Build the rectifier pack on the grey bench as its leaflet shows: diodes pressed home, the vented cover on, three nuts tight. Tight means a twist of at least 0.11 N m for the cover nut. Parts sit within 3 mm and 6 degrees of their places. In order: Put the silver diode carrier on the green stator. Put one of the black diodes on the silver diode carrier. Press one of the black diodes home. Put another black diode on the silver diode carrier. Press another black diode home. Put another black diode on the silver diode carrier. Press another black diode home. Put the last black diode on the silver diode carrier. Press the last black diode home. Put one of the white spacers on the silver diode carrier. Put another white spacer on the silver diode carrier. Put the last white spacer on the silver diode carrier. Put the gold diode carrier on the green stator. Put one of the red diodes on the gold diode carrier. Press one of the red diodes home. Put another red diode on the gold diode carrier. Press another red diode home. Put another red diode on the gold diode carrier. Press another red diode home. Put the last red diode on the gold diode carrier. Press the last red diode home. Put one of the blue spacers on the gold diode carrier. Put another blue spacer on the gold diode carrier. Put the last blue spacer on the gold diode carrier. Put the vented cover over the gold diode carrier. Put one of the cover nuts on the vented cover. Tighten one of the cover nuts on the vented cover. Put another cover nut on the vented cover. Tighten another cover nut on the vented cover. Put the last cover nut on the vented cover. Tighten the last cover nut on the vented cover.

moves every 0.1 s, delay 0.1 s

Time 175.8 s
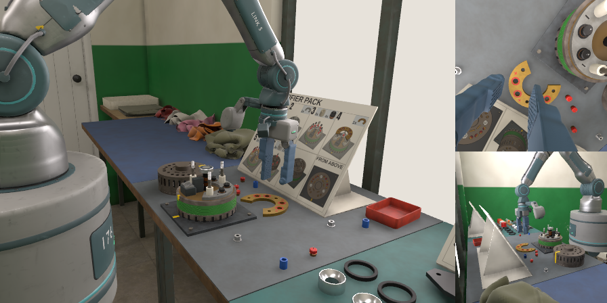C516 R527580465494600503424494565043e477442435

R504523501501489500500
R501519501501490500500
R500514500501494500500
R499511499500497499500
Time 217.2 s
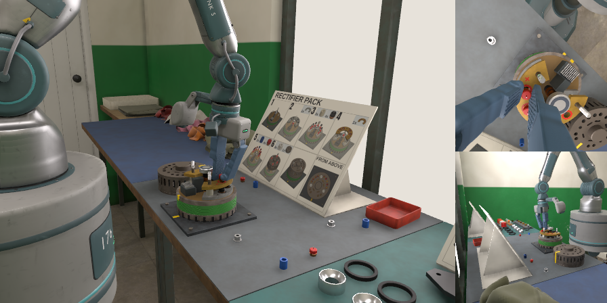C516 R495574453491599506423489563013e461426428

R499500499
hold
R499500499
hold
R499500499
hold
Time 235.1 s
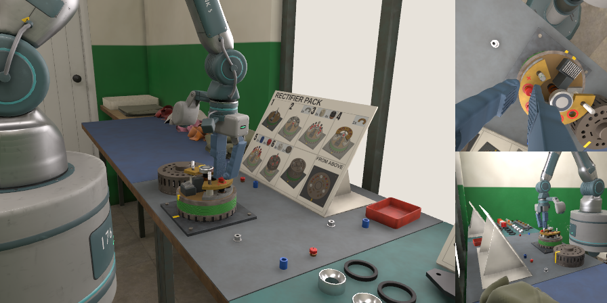C516 R497573453496600504427494569019e459425428

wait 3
R499500498
R500500497501500501500
R500500497502500502500
R501500498502500502500
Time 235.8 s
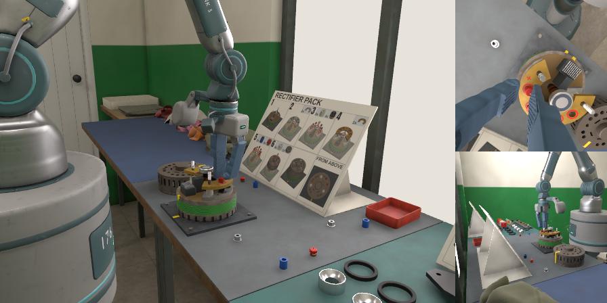C516 R496573452495600505427494568019e459425427

R501500498501500502500
R501500498501500502500
hold
R500501498501501500500
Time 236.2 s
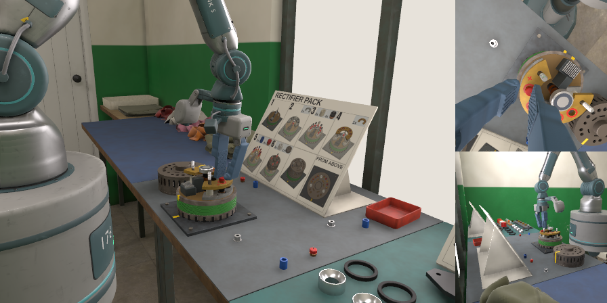C516 R497573452492599507428489568019e461425426

hold
R500501499500500500500
hold
hold
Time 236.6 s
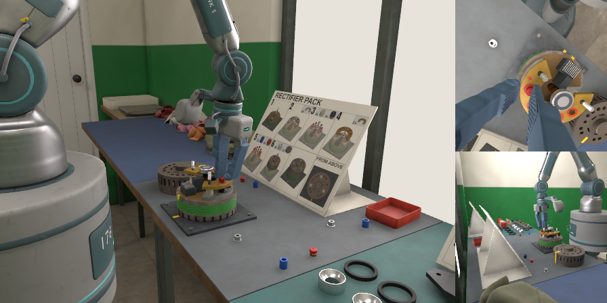C516 R497573452492599508428489568019e461426426

hold
hold
R500501498
hold
hold
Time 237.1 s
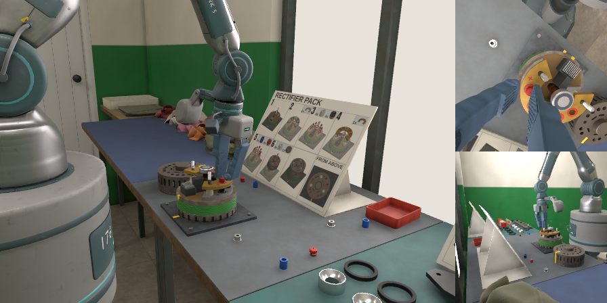C516 R497573452491599508428488568019e461426426

R500502498
hold
R500503499
hold
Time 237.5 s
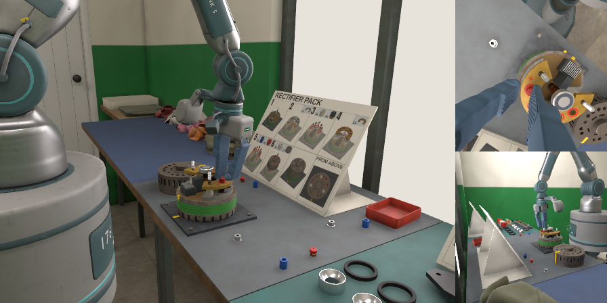C516 R497573452491599508428488568019e461426426

R499504499
hold
R499505499
R499506499
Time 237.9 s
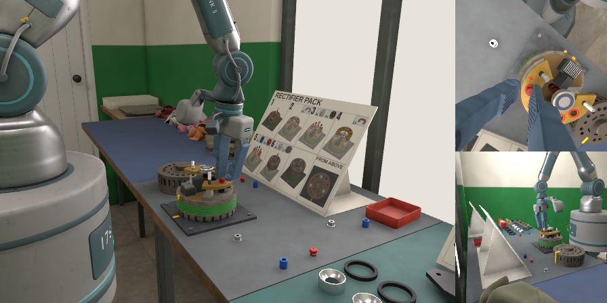C516 R497573452491599508428488568019e462426426

R499506499
R499505499
R499506498
hold
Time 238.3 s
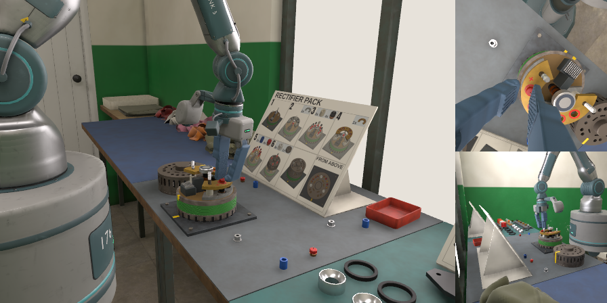C516 R497574452491599508428488568019e462426426

R500507498
R500508498
hold
R500509498
R500510498
hold
R500499499500500500500
hold
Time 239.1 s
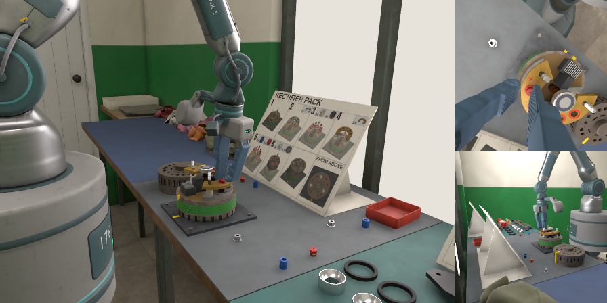C516 R497574452491599508428488568019e462426426

hold
hold
hold
hold
R499500498500500499500
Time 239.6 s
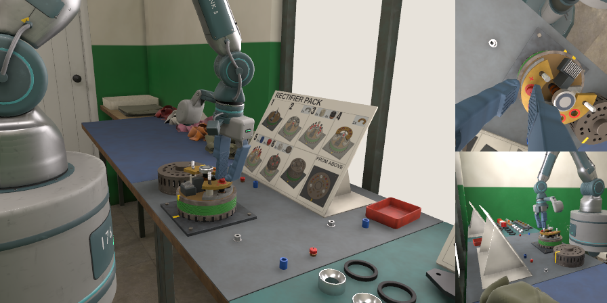C516 R498573452491599508428488568019e462426426

R498499499
R498498499
R498498499
R498497499
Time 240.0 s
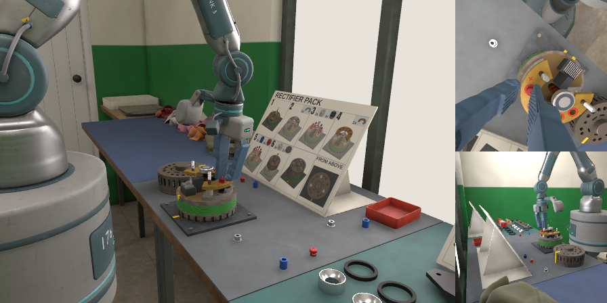C516 R497573452491599508428488568019e462426426

R498496499
R499494499500499500500
R500492498500498500500
R502491496500495500500
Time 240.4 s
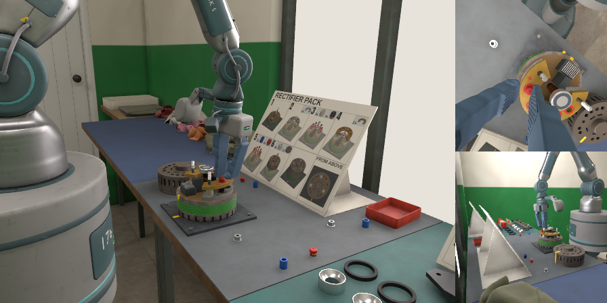C516 R497572452491599508427488568019e460425426

R504492494500491500500
R506493493500489499500
R507494491500489499500
R508494489499489500500
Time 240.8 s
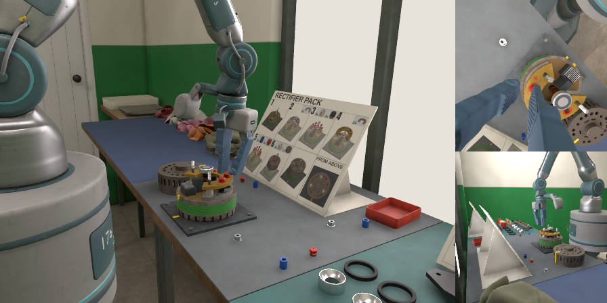C516 R499569450491599507419489558019e459424424

R509494488499489500500
R511494487500488500500
R513494486500487499500
R514495484499486499500
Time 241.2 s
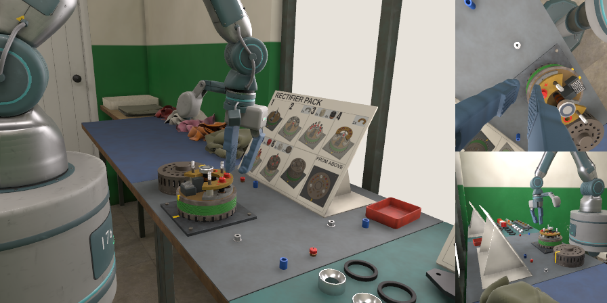C516 R504566445490599505410489542019e460424421

R515496482499485499500
R517496481500484500500
R519497479500484500500
R521498478499483499500
